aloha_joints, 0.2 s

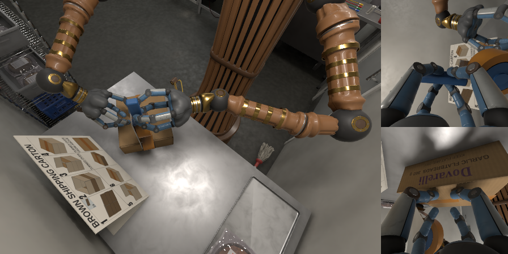R joints 41 78 -101 64 125 -82 -149, 722 -198 1006, -34 57 -75, -88 9 47, 49, tips 0 -33 178, 33 -1 178, 0 36 179, -36 0 179. L joints 47 70 -108 119 -31 -34 146, 740 -59 1202, 74 -67 -3, -53 -56 -64, 22, tips 0 22 175, 21 5 175, -3 -20 175, -19 -7 174. Torso joints 454. Base. Camera 904 208 1700, -41 -18 -89, -56 82 9
[0.824, 1.214, -1.878, 2.075, -0.537, -0.593, 2.551, 0.11, 0.000, 0.022, 0.175, 0.021, 0.005, 0.175, -0.003, -0.020, 0.175, -0.019, -0.007, 0.174, 0.710, 1.360, -1.758, 1.125, 2.184, -1.431, -2.595, 0.25, 0.000, -0.033, 0.178, 0.033, -0.001, 0.178, 0.000, 0.036, 0.179, -0.036, 0.000, 0.179, 0.454, 0.000, 0.000, 0.000]

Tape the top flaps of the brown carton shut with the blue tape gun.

[0.909, 1.129, -1.779, 2.013, -0.412, -0.410, 2.567, 0.04, -0.005, -0.001, 0.159, -0.007, -0.019, 0.154, 0.019, 0.008, 0.154, 0.009, 0.019, 0.152, 0.699, 1.349, -1.760, 1.100, 2.183, -1.437, -2.611, 0.33, 0.000, -0.050, 0.183, 0.043, -0.009, 0.181, 0.000, 0.036, 0.179, -0.036, 0.000, 0.179, 0.453, 0.000, 0.000, 0.000]
